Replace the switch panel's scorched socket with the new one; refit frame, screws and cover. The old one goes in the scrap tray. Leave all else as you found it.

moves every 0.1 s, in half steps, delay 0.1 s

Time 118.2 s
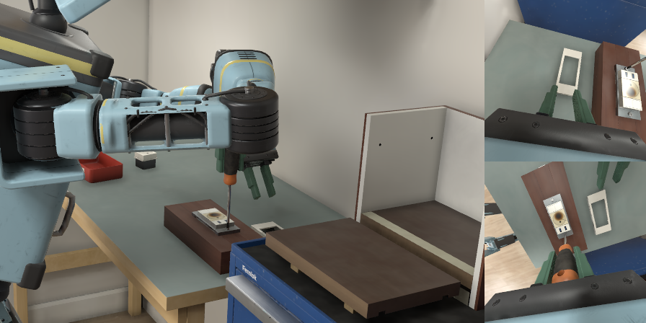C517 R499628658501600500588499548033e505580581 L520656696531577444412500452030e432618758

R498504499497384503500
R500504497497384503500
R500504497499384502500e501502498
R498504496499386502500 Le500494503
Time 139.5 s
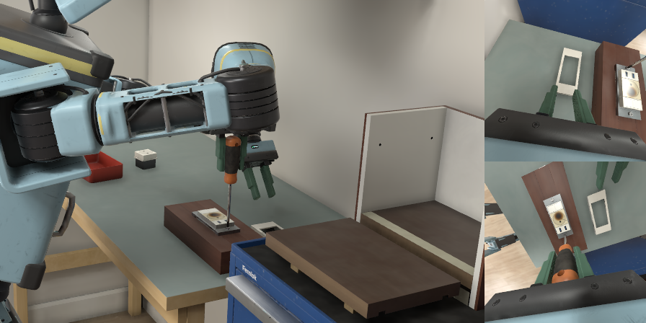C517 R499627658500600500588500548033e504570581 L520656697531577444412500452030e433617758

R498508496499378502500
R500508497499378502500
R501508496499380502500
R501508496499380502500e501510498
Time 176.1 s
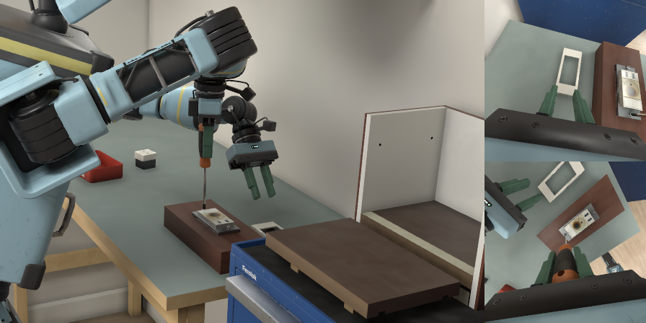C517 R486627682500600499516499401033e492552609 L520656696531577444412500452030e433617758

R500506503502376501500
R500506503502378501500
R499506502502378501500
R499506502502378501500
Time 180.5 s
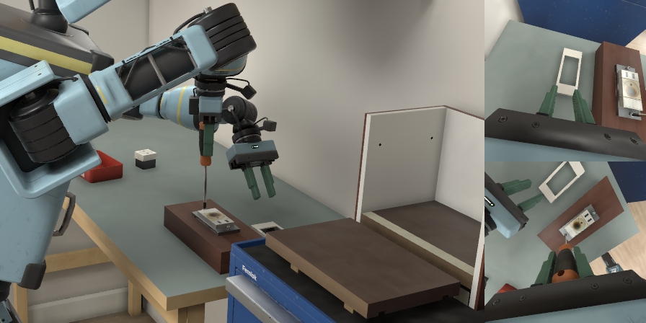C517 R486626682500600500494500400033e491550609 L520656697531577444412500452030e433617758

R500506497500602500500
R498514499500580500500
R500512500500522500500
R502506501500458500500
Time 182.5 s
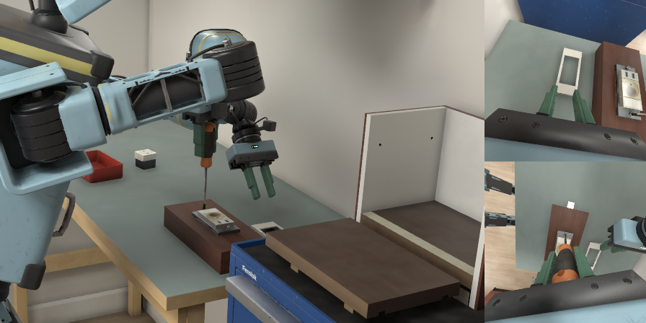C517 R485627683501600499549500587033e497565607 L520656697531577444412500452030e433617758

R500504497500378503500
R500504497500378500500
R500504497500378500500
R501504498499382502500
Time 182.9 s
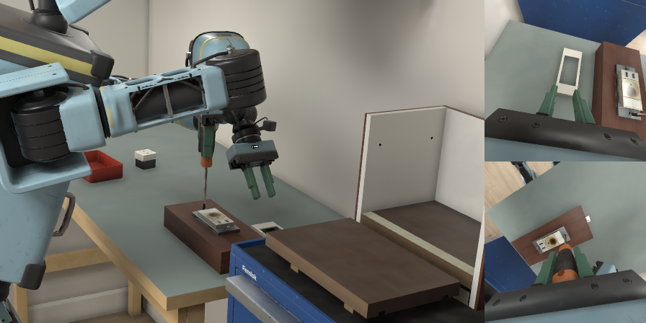C517 R485627682501600500474500596033e499568606 L520656697531577444412500452030e433617758

R503504497499396502500
R503504497499414502500
R501504498499444502500
hold
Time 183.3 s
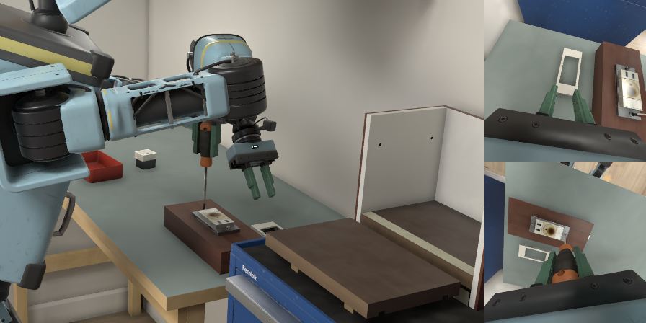C517 R485627682500600501412500548033e500572606 L520656697531577444412500452030e433617758

hold
hold
R500498500500530500500
R500494500500564500500e497484500
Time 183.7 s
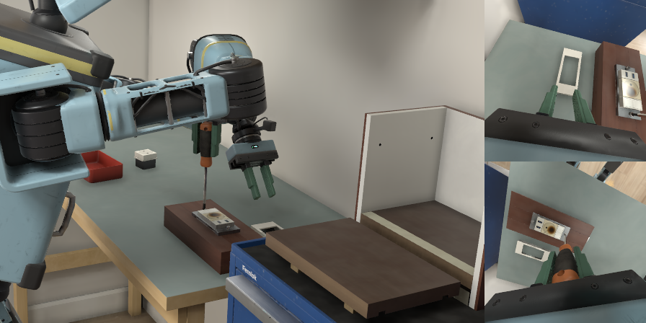C517 R485627682500600500411500546033e500572606 L520656697531577444412500452030e433617758

R500492500499590502500
R499494502500606500500
R499498502500614500500
R499500502500618500500e495480503
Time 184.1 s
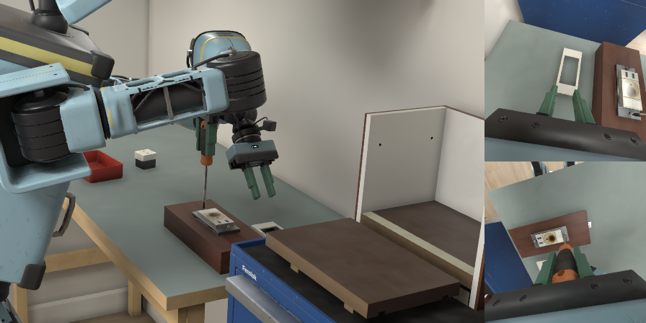C517 R485626682500600500453500588033e499569606 L520656697531577444412500452030e433617758

R500500503500620500500
R499500504500620500500
R500500503501620498500
R502500501501618498500
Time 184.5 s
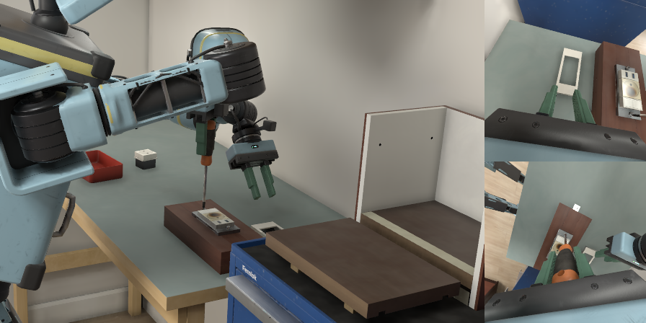C517 R485626683500600500539500592033e498565607 L520656697531577444412500452030e433617758

R502498501500618500500e492478503
R502500501500620500500
R503500503500620500500
R503502500500620500500e490474502
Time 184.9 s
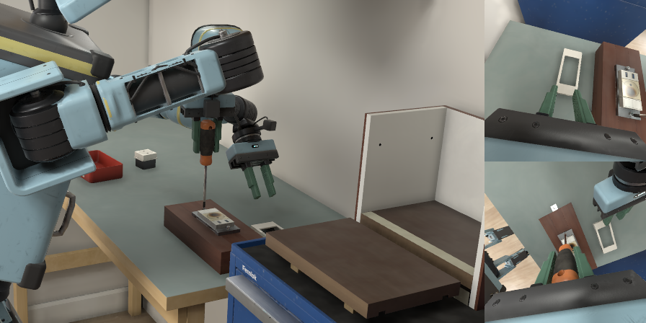C517 R485626683500600499599500517033e496561608 L520656697531577444412500452030e433617758

R503498500500620500500
R503498500500620500500
R501498498500620500500
R503500497498620499500
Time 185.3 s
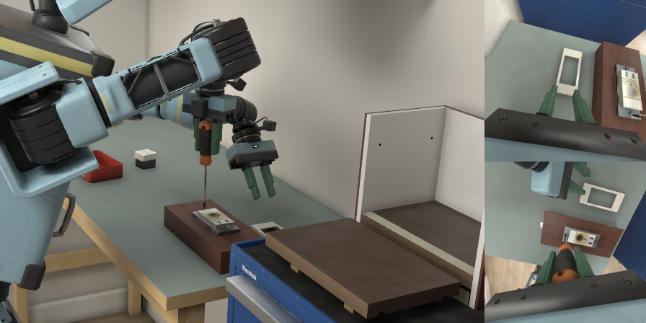C517 R486626683499600499575500433033e494556608 L520656697531577444412500452030e433617758

R501500498498618499500
R501500498500620500500e485468502
R500500497500620500500
R500500497500618500500
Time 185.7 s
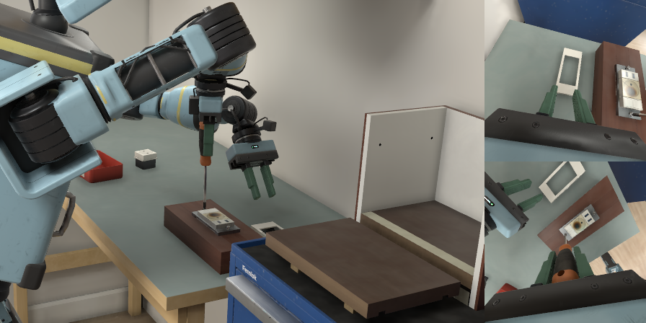C517 R486626682499600500494500400033e491550609 L520656697531577444412500452030e433617758

R500508497500602500500
R500512497500580500500
R501510498500520500500
R502508501500458500500
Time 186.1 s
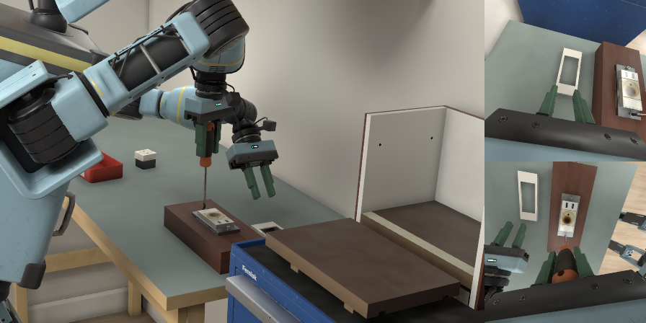C517 R486627682499600500434499425033e488545610 L520656696531577444412500452030e432617758

R502508501500412500500e513520498
R502508501500390500500e518528495
R500508503501380498500e521532494
R500508503500378500500
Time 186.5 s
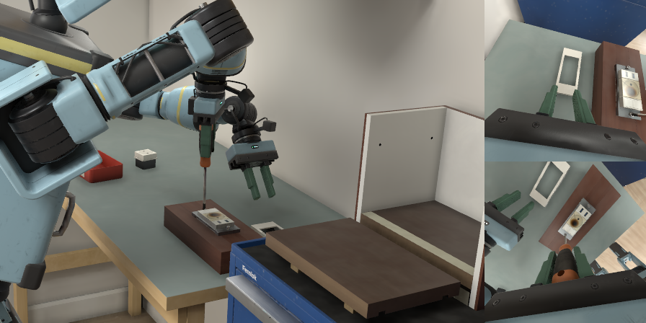C517 R486627682499600500482499402033e490548609 L520656696531577444412500452030e433617758

R500508503500376500500
R502508501502376501500
R502506501502378501500
R499506502502378501500e512528495
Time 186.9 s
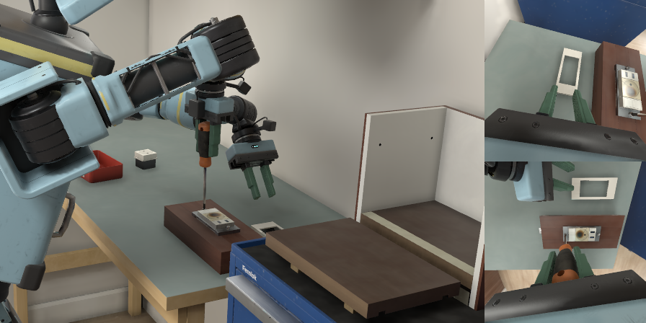C517 R486627683499600499574500433033e494555609 L520656697531577444412500452030e433617758

R499506502503378500500
R497506500503378500500
R497506500502376501500
R499506502502376501500e508522497
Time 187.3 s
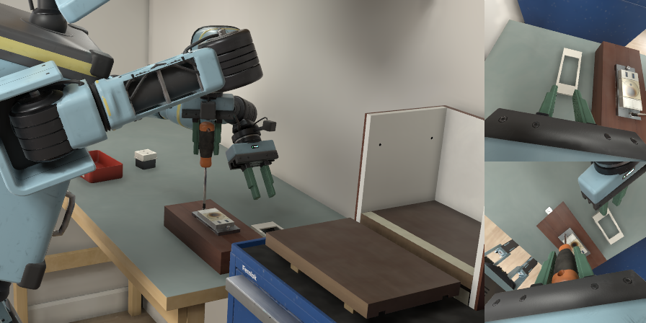C517 R485627683501600499599499516033e496560608 L520656696531577444412500452030e432617758

R498506499502378501500
R498506499502378501500
R500506497502376501500
R500506497500378503500
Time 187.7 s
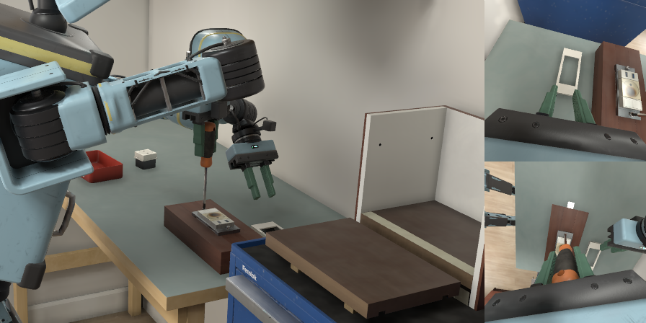C517 R485627683501600500549500587033e497564607 L520656696531577444412500452030e433617758

R500506497499378502500e507518495
R500506497500378500500
R501506498500380500500
R503506497499382502500
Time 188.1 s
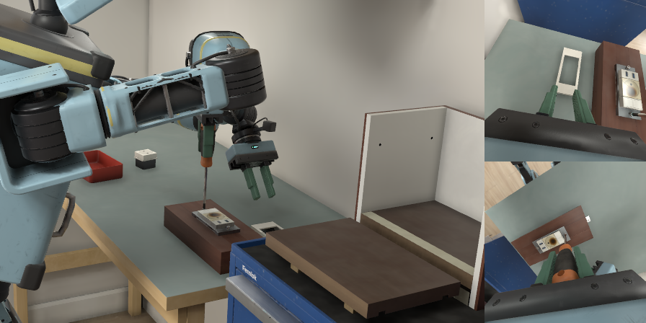C517 R485627682501600500463500593033e499568606 L520656697531577444412500452030e433617758

R504506498499396502500
R503506497499412502500e503510497
R501506498500444500500
hold
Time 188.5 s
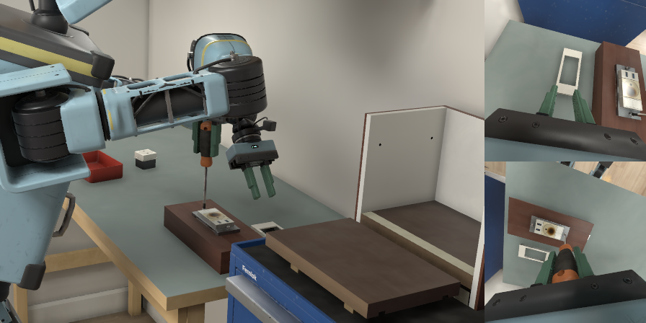C517 R485627682500600501414500552033e499571606 L520656697531577444412500452030e433617758

R501506498499494502500
hold
hold
R500500500500530500500
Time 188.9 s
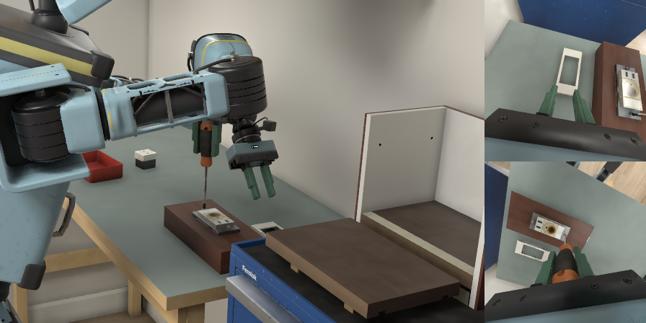C517 R485627682500600501410500543033e500571606 L520656697531577444412500452030e433617758

R500494500500564500500
R499492502500590500500
R499496502500606500500
R499500502500614500500e493480505
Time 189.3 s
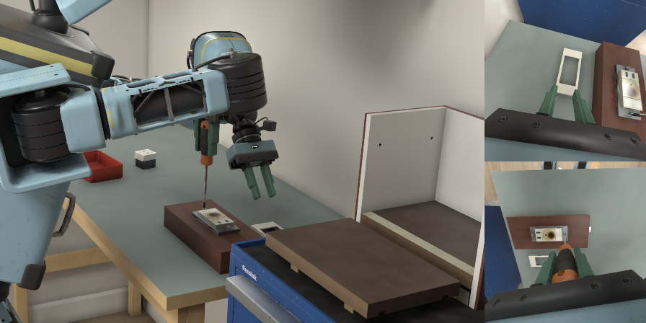C517 R485626682500600501435500576033e499570606 L520656697531577444412500452030e433617758

R499500502500618500500
R500498503500620500500
R499500504500620500500
R502498504500620500500e493480505
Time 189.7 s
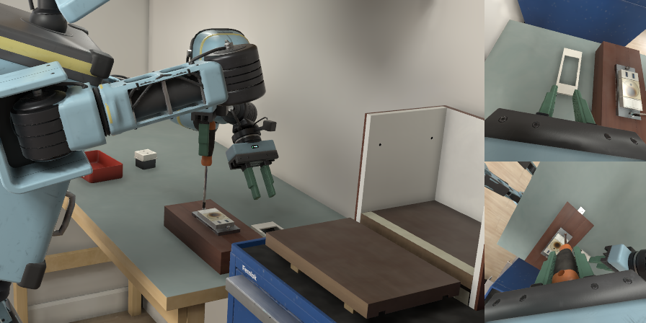C517 R485626682500600500517500599033e498566607 L520656697531577444412500452030e432617758

R502500501500620500500
R502500501500620500500
R502500501500620500500e492478503
R504500501501620498500
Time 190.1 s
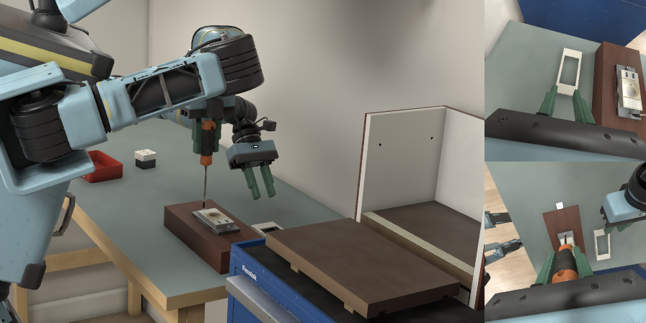C517 R485626683500600499588500548033e497562608 L520656697531577444412500452030e433617758

R502498501501620498500
R503500500500620500500e489474504
R503500500500620500500
R501498498500618500500
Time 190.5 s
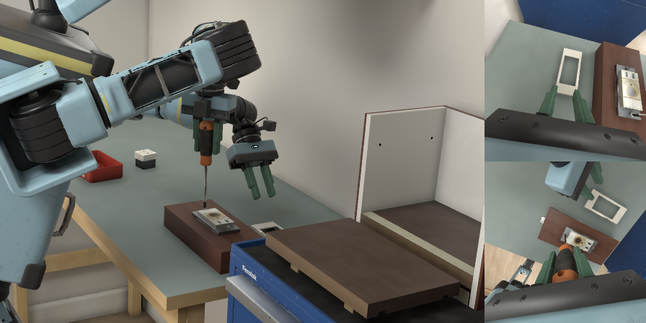C517 R486626683500600500587500451033e495557608 L520656697531577444412500452030e433617758

R500498497500618500500
R503500497500620500500e485470505
R501500498500620500500
R500500497500620500500
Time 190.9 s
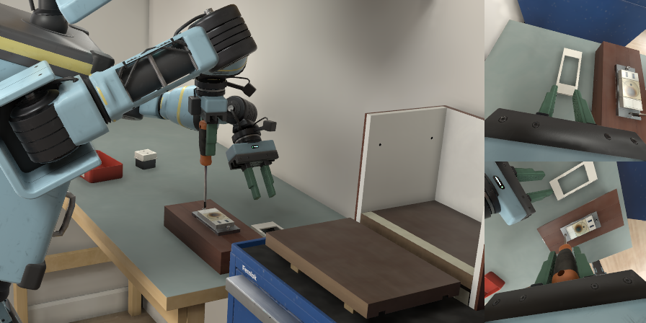C517 R486626682500600500517500401033e492551608 L520656696531577444412500452030e433617758

R500500497500616500500
R500506497500604500500
R500512497499580502500
R498514499499522502500
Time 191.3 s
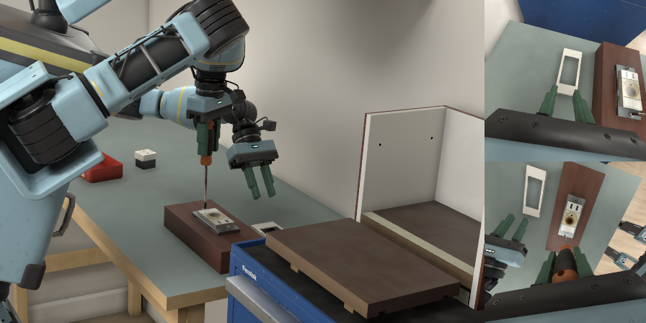C517 R486626682500600500440500420033e488545609 L520656696531577444412500452030e433617758

R499514502500458500500e507512501
R499514502499414502500
R502514501499392502500
R500514500500382503500
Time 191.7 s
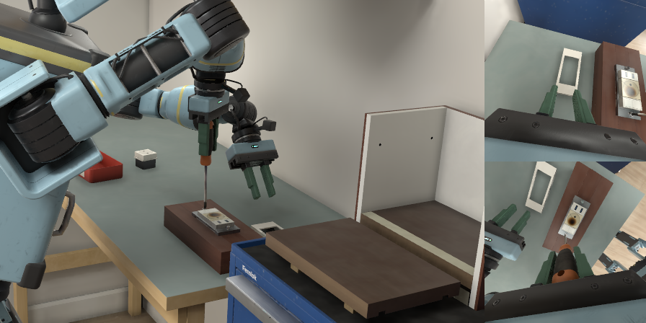C517 R486626682500600500471500404033e488545610 L520656697531577444412500452030e432617758

R500512500500380503500
R499512502499380502500
R499512502499380502500
R498512499500378500500e513526498
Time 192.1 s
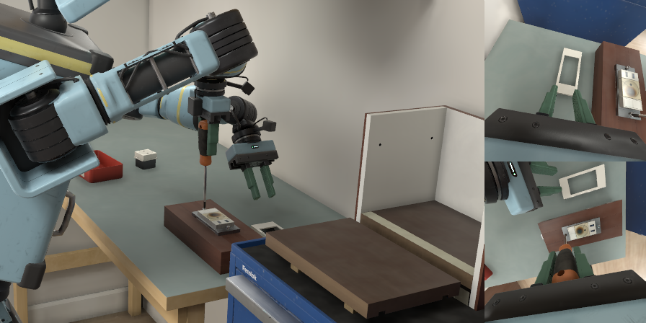C517 R486626683500600499554500416033e493553609 L520656696531577444412500452030e432617758

R498512499500380500500
R498512499500380500500
R500512500500380500500
R501512498500380500500
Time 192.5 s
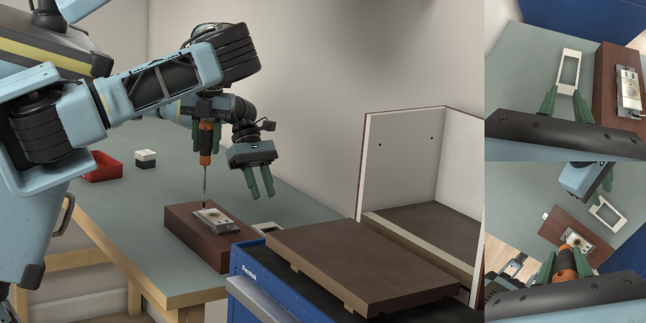C517 R485626683500600500599500489033e495558608 L520656696531577444412500452030e433617758

R501512498500380500500
R501512498500380500500e508522497
R501512498500380500500e507518495
R501512498500380500500
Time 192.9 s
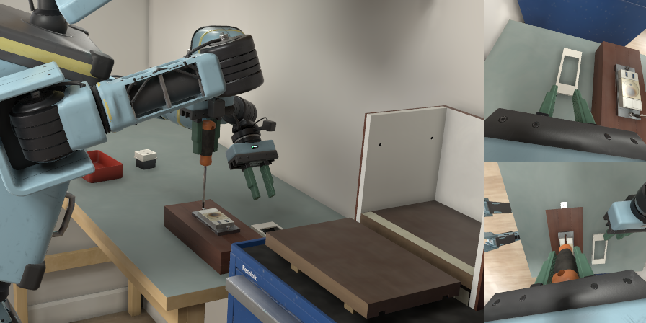C517 R485626683500600499579500561033e497562608 L520656696531577444412500452030e433617758

R501512498501380498500
R503512497502380501500
R503512497502380501500
R503512497502380501500e508520491
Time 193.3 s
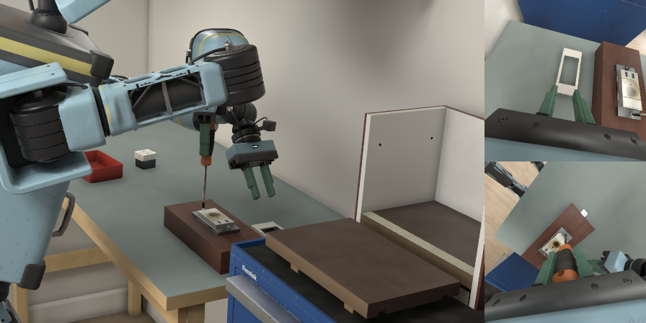C517 R485626682500600499493501600033e498566607 L520656696531577444412500452030e433617758

R504512498502380501500e507518492
R503512500502380501500e507522495
R503512500502382501500e505522497
R503512500502396501500
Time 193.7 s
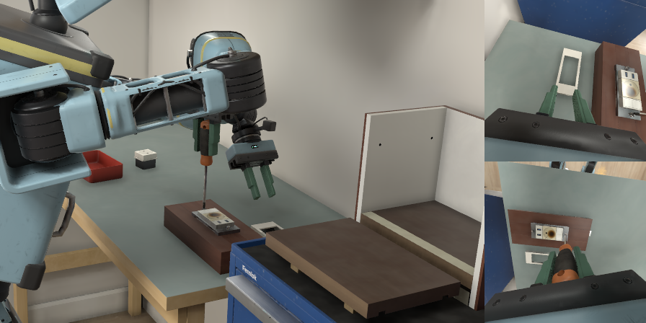C517 R485626682500600500419500558033e499569606 L520656696531577444412500452030e433617758

R503512500502416501500
R502512501502450501500
R502512501502480501500
hold
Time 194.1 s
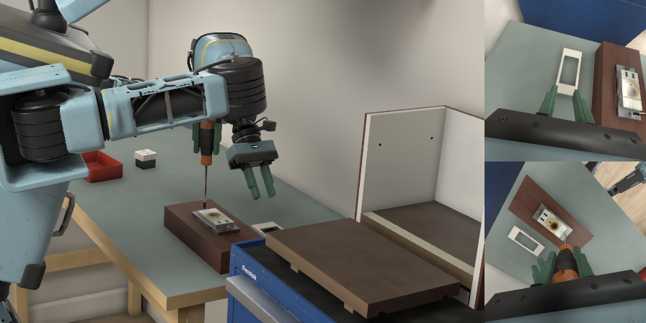C517 R485626681500600500401500513033e500571606 L520656696531577444412500452030e433617758

hold
R499500502
R500486500
R507468492501500498500
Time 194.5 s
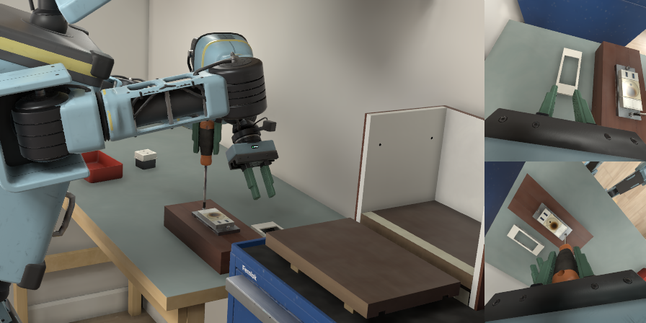C517 R485626682500600501401500512033e500572606 L520656696531577444412500452030e433617758

R514458481503504497500
R529466454507512492500
R546476429509520487500
R555480413510524485500
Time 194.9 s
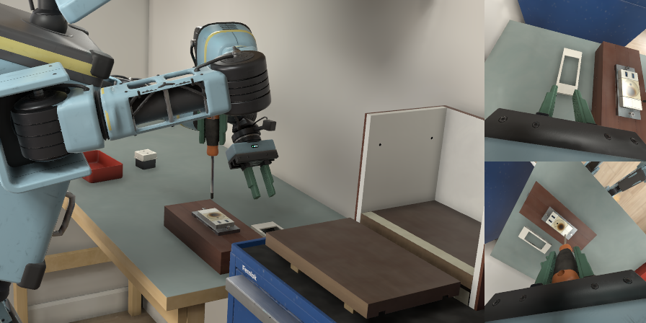C517 R490618675505600504402504518033e501568599 L520656697531577444412500452030e433617758

R556478408510524485500e507482392 L498500499
R558476410512524484500e500486391 L494490498
R558476410513524485500e492492387 L487478494500500500504
R556476411515524486500 L476466482
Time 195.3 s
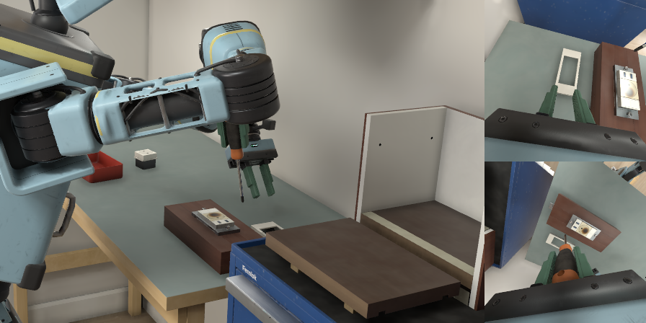C517 R502613655518598511408513536033e502565576 L519655696531577444412500452032e432617759

R555478410516524485500 L462462467502500501512
R555476410516524485500 L448472450503500503500
R555474413516524488500 L437488432505500504514
R549478423515520489500 L433500425507500504500
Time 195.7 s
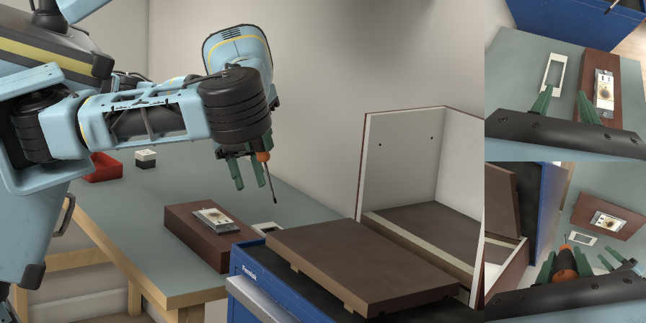C517 R514608635531593518418517554033e498566551 L510648688530578445412500452053e431614761

R540482436512516489500e465506430 L435502425507500504509
R529488454509512492500e472504449 L442502433505500504500
R518490470505508497500 L452504445503500503503
R508498488501504498500 L466506463503500503500
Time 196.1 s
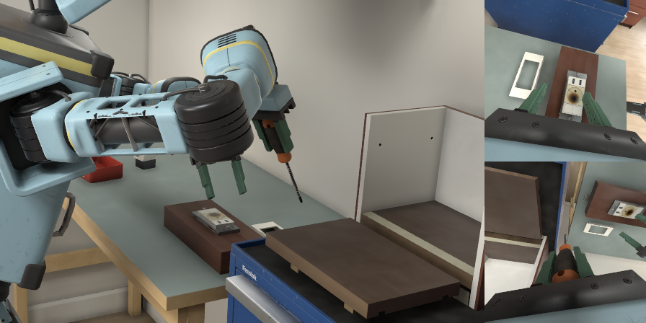C517 R522605623539589522425517564033e490568536 L497648673529581449413500451072e432615760

R504496498 L480500477502502501500
hold
L497502497
hold
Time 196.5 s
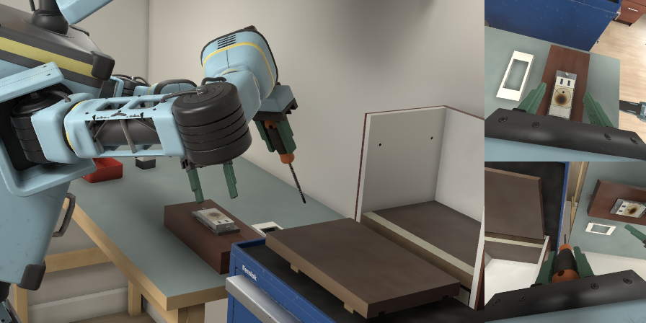C517 R522604622540589522426517565033e490569534 L493649668528582450412500452072e433616758

hold
L500514500
L502528501
L502542501
L502550501500498500500
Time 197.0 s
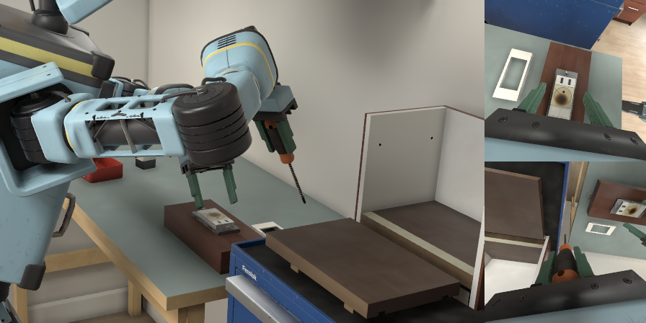C517 R522604622540589522426517565033e490569534 L493653668528582450412500452072e433618758

L502544501
L502530501
L500514500
hold
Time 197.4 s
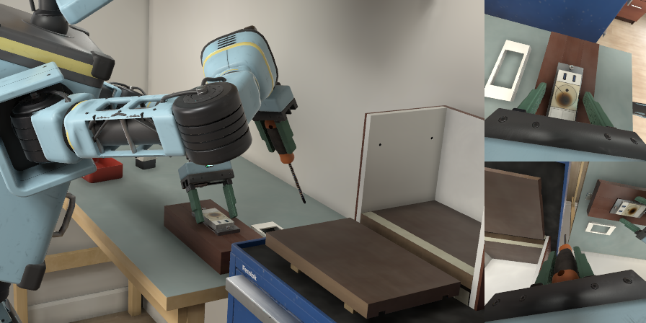C517 R522604622540589522426517565033e490569534 L493661669528582450413500451072e431622757

hold
L500500500500500500460
L500500500500500500460
L500500500500500500460
L500500500500500500460
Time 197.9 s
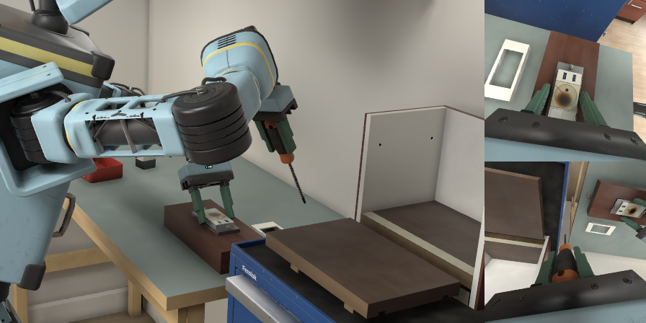C517 R522604622540589522426517565033e490569534 L493661668528582450413500451054e431622757

L500500500500500500490
L500500500500500500490
L500500500500500500490
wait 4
L500498500
L500494500
L500490500
L500490500
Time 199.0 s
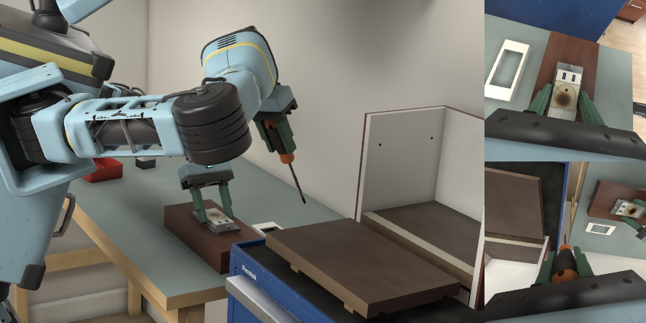C517 R522604622540589522426517565033e490569534 L493661668528582450413500451053e431622757

L500494500
hold
hold
L500490500
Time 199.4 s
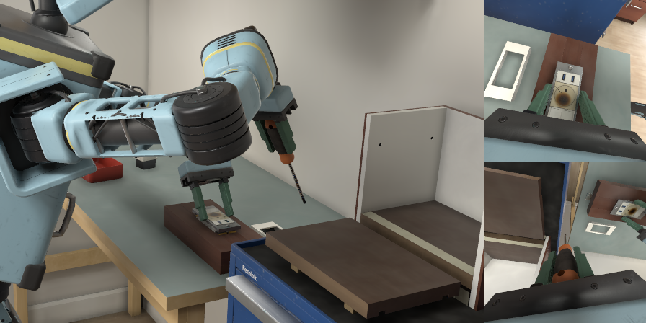C517 R522604622540589522426517565033e490569534 L493659668528582450413500451053e431621757

L500478503
L502466513
L508462528e496470517
L517476560
